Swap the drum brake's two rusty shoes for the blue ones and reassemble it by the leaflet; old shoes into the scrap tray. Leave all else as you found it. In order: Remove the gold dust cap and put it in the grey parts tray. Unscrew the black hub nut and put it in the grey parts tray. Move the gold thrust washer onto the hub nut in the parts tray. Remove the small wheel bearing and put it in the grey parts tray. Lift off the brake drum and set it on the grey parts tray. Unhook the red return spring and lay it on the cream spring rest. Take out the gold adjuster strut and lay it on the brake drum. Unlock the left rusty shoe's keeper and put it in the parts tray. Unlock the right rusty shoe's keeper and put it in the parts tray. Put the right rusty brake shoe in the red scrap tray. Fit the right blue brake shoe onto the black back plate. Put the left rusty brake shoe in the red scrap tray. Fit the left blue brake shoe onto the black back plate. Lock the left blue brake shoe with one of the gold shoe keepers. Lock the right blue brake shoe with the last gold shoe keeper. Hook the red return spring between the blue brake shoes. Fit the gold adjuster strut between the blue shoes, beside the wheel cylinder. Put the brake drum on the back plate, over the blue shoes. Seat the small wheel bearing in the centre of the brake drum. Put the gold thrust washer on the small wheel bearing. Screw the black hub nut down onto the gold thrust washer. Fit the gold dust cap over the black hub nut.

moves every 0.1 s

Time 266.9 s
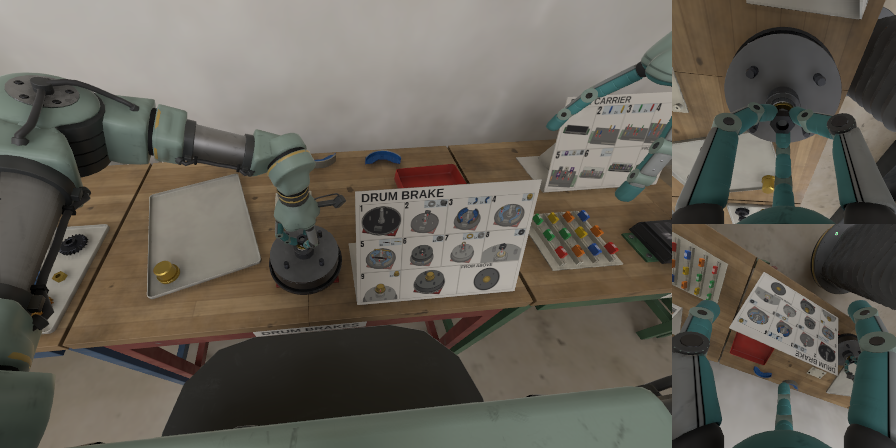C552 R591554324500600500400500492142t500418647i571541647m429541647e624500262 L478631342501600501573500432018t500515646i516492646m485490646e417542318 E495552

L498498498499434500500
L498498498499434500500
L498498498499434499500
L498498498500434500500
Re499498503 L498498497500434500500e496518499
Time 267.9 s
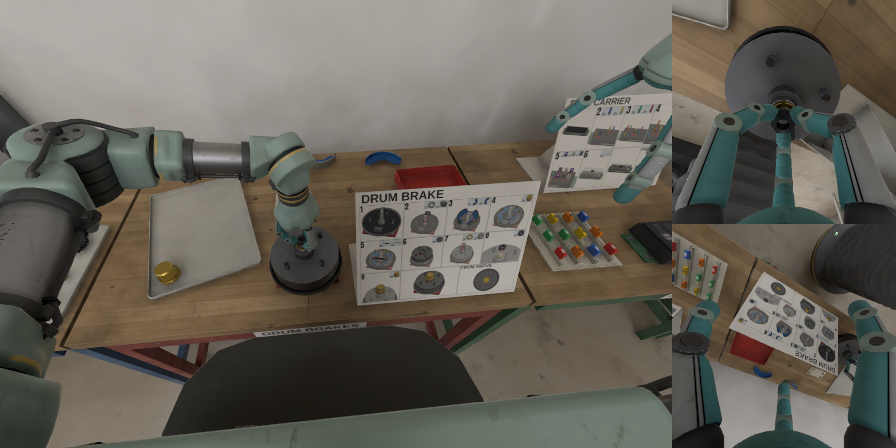C552 R591555324500600500400500492142t500418647i571541647m429541647e625500262 L478631342501600501540499592018t500516646i516493646m485491646e413555317 E495552

L499499496499434500500t500485492i478508488m518511489
L499499497499434500500
L499499497499434499500
L500499497500434499500
L500499497500434500500
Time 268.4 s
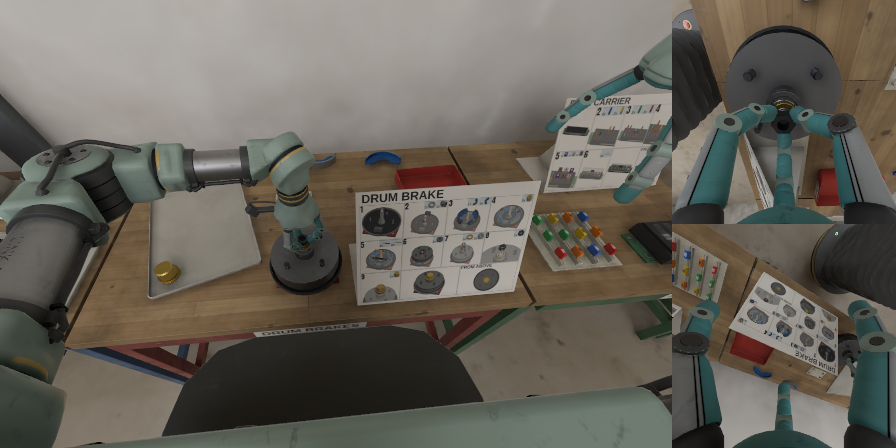C552 R591554324500600500400500492142t500418647i571541647m429541647e625500262 L478631342501600501436500577018t500516646i515492646m484491646e412562316 E495552

L500499497499434500500
L500499497499434499500
L500498498500434499500
L500498498500434499500
L500498498500438500500
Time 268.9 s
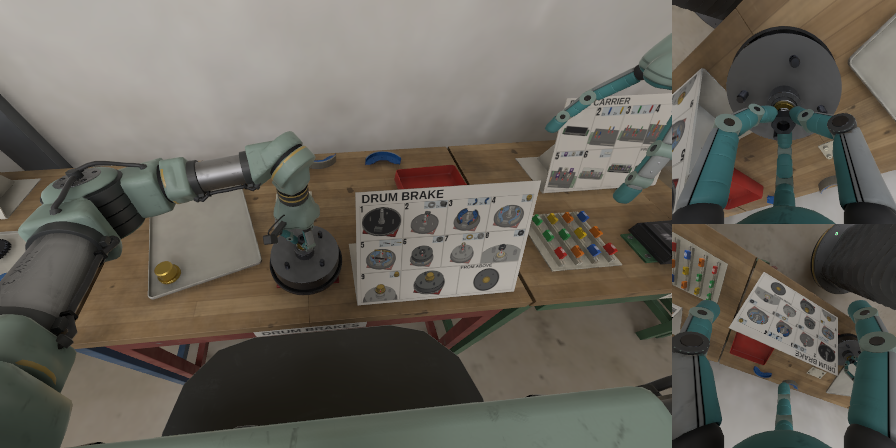C552 R591554324500600500400500492142t500418647i571541647m429541647e625500262 L478631342501600501401501486018t500515646i514491646m483491646e412570314 E495552

L500499498500456500500
hold
hold
L499498498500499499500
hold
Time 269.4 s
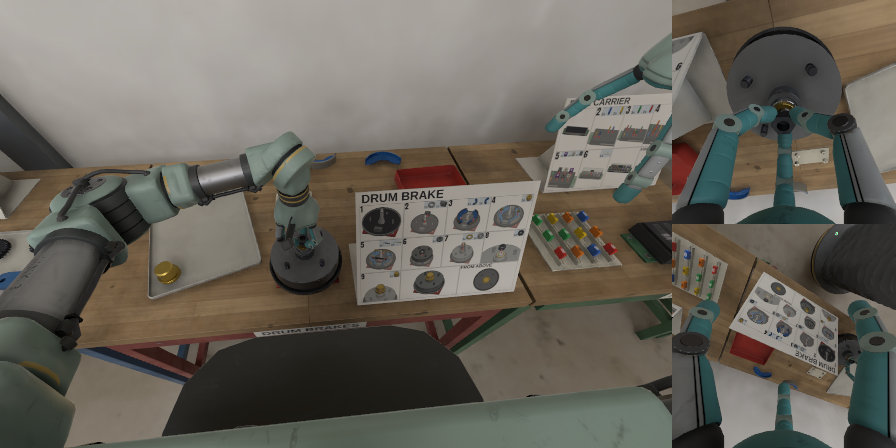C552 R591554324500600500400500492142t500418647i571541647m429541647e625500262 L478631342500600501409501459018t500515646i514491646m483491646e413574314 E495552

hold
Li480510488m521509489
hold
hold
L500498499
L500496499
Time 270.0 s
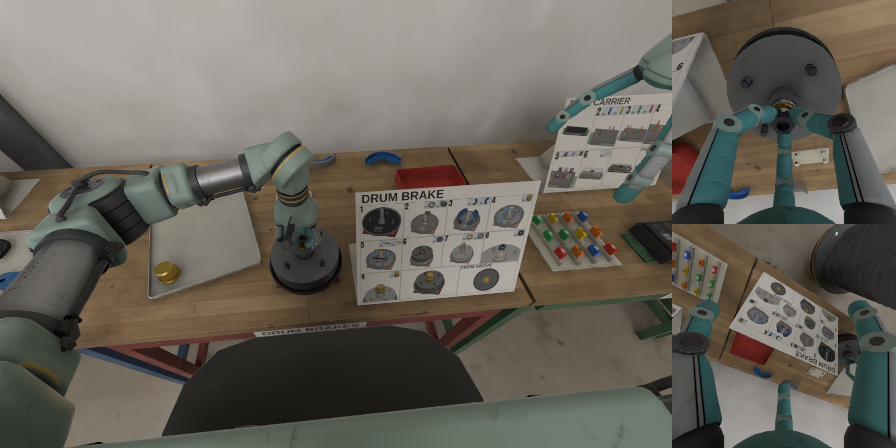C552 R591554324500600500400500492142t500418647i571541647m429541647e625500262 L478631342501600501409501459018t500515646i514491646m483491646e413574313 E495552

L500494499
L500492499
L499492499
L499493499
L499493499
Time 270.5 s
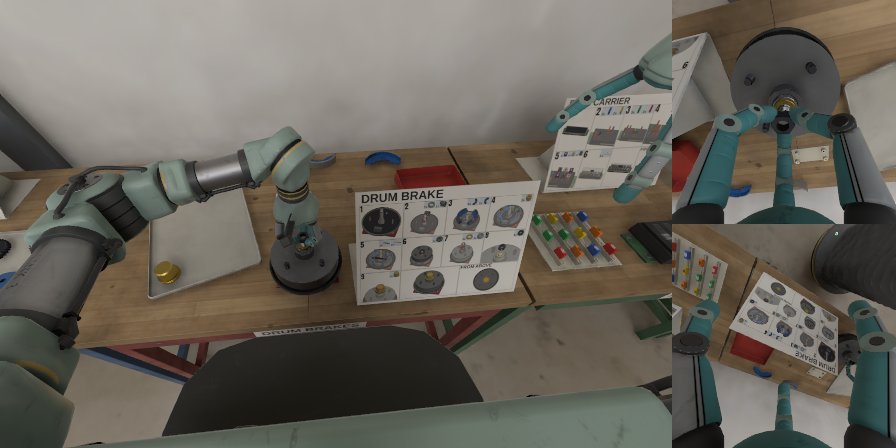C552 R591555324500600500400500492142t500418647i571541647m429541647e625500262 L478628342501600501409501459018t500515646i514491646m483491646e412572314 E495552

L498494500i481511488
L499494500
hold
hold
hold
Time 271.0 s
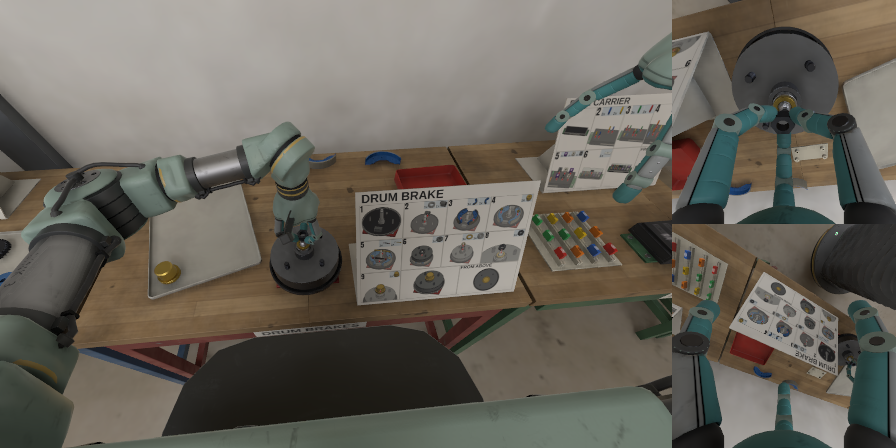C552 R591554324500600500400500492142t500418647i571541647m429541647e625500262 L478627342501600501409501459018t500515646i515491646m484491646e413571314 E495552

L495495499500507500500
L491491499500514500500
L484488500500518500500
L478490500500520500500
L473493500500520500500
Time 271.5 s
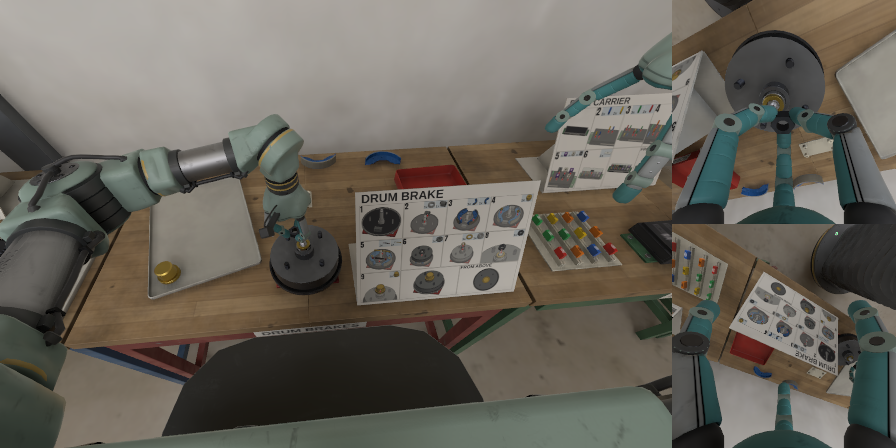C552 R591554324500600500400500492142t500418647i571541647m429541647e625500262 L472623343501600501402501480018t500515646i515491646m484490646e408567314 E495552

L471496499500520500500
L471500499500519501500
L472502500500519501500
L472503499500520500500
L472503499500520500500
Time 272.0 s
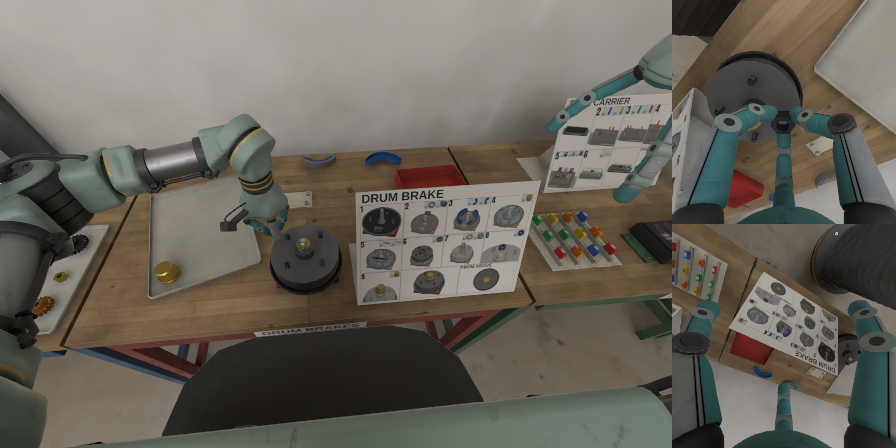C552 R591554324500600500400500492142t500418647i571541647m429541647e625500262 L460624343500600500401500510018t500515646i515491646m484490646e399564310 E495552

L472503498500520500500
L473503498500519500500
L472503498500519500500
L472504499500520500500
L472503499500520500500
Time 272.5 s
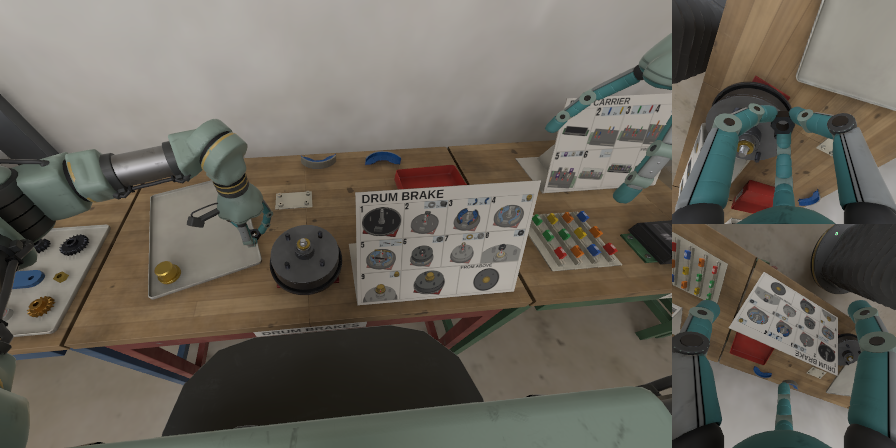C552 R591554324500600500400500492142t500418647i571541647m429541647e625500262 L448626343500600500408500540018t500515646i515491646m484490646e390562304 E495552

L473503499500520500500
L473504498500519500500
L473506499501519500500
L473507499501520500500
L472507499500520501500
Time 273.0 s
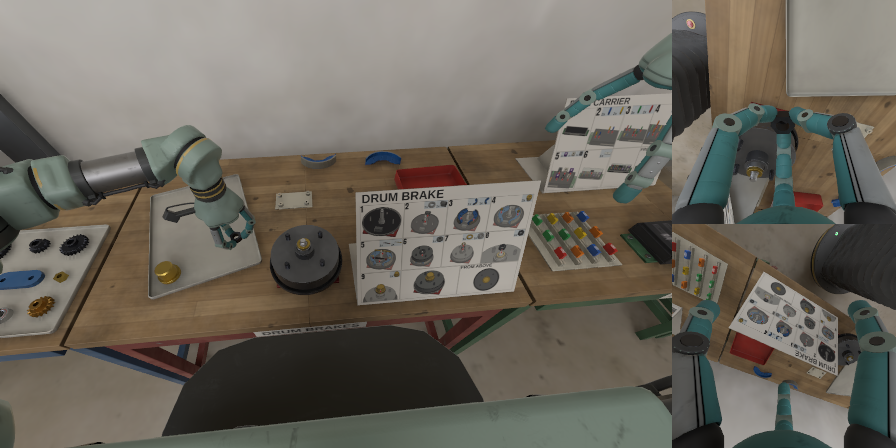C552 R591554324500600500400500492142t500418647i571541647m429541647e625500262 L437629343501600500424500565018t500515646i515492646m484490646e383560299 E495552

L472507500500520501500
L473508499500519500500
L474509499500519500500
L474510499500519500500
L475511499500520500500
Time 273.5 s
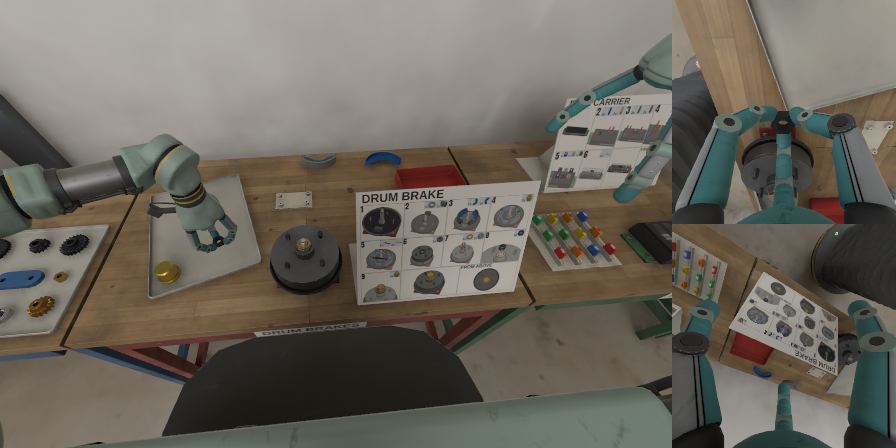C552 R591554324500600500400500492142t500418647i571541647m429541647e625500262 L425633343500600500447500585018t500515646i515492646m484490646e378559294 E495552

L475512499500520500500
L475513499500520500500
L475514499501520500500
L476514500501520500500i480510488m521510488
L476514499500519500500
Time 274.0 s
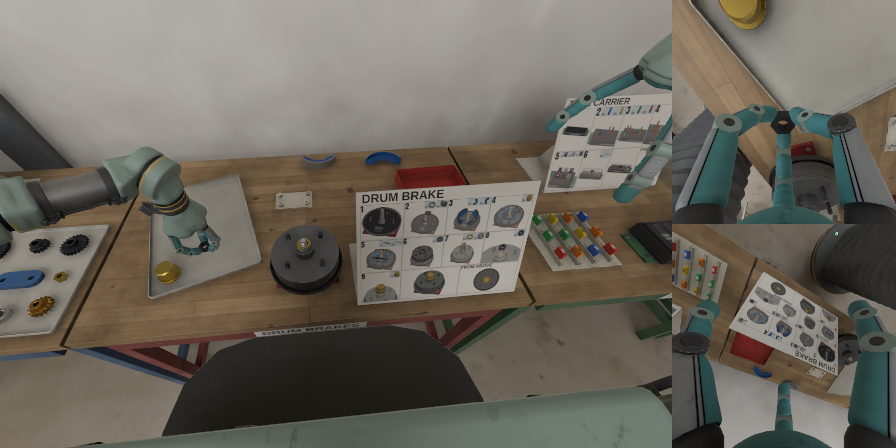C552 R591554325500600500400500492142t500418647i571541647m429541647e625500262 L414640344500600500475500597018t500515646i515491646m484490646e374560289 E495552

L478515499500519500500
L480516500500519500500
L482519500501520501500
L485521500501520501500
L488523499500520500500
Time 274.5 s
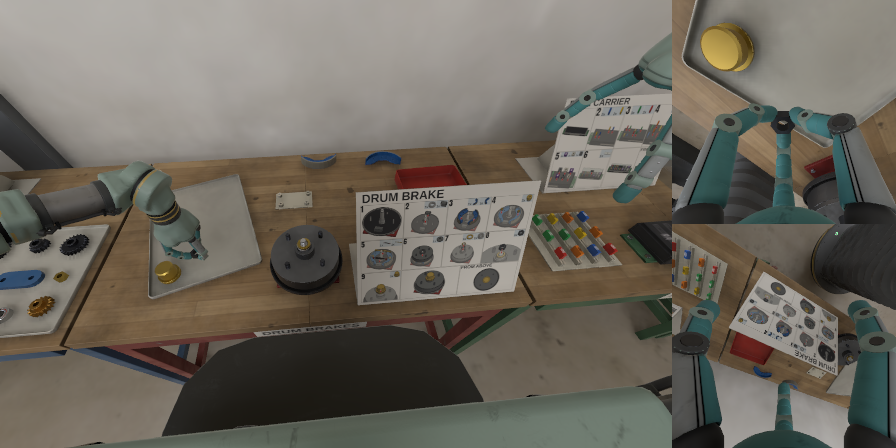C552 R591554325500600500400500492142t500418647i571541647m429541647e625500262 L407648344500600500502500600018t500515646i515491646m484490646e373563287 E495552

L490523499500520500500
L493524499500520500500
L495524498500519500500
L498520499500519500500
L499515499500518500500
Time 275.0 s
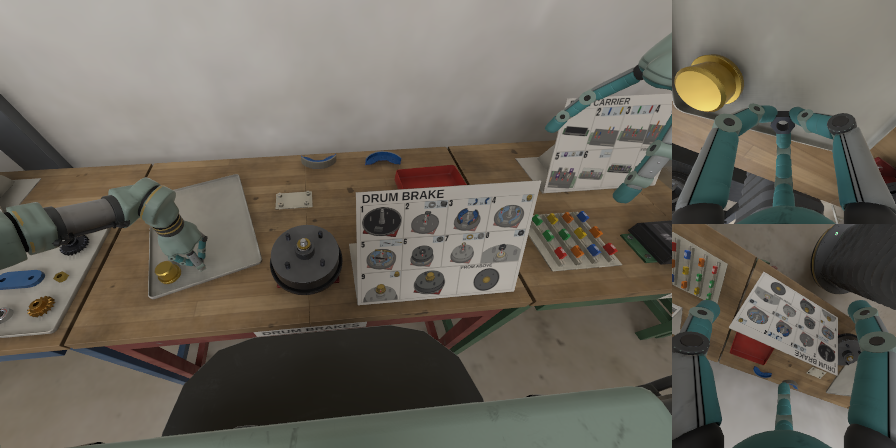C552 R591554325500600500400500492142t500418647i571541647m429541647e625500262 L404659344500600500535500594018t500515646i515491646m484490646e374568288 E495552

L500508499501513500500
hold
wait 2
L500499499500500500500
hold
hold
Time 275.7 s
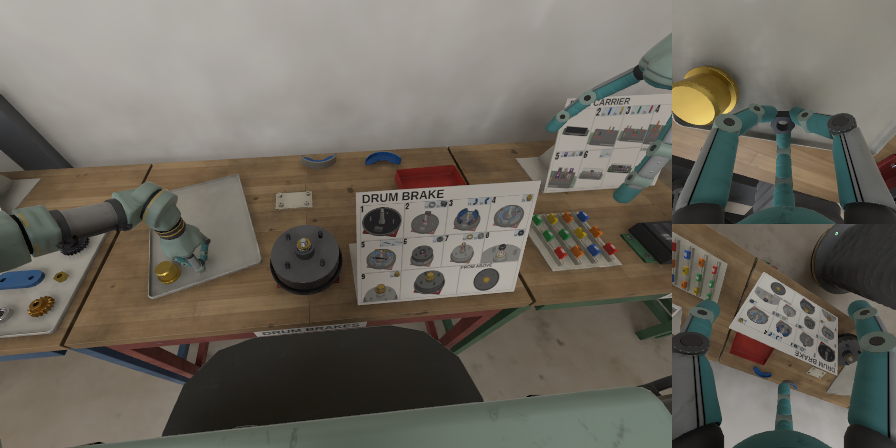C552 R591554325500600500400500492142t500418647i571541647m429541647e625500262 L404661344500600500543500590018t500515646i515491646m484490646e375569288 E495552

L500501499
L500502499
L500503499
L500502499
L500502499
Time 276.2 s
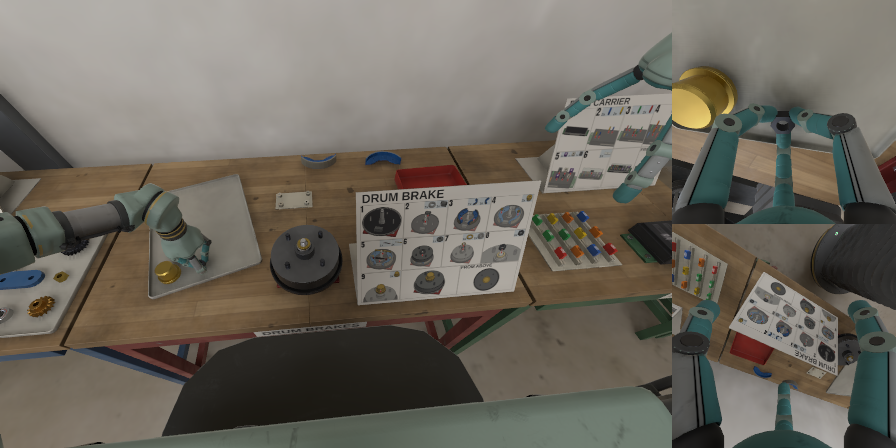C552 R591554325500600500400500492142t500418647i571541647m429541647e625500262 L404662344500600500543500590018t500515646i515491646m484490646e375569289 E495552

L500502499t500486493i479509488m520511488
L500503498
L501503498
L501502498
L501502499
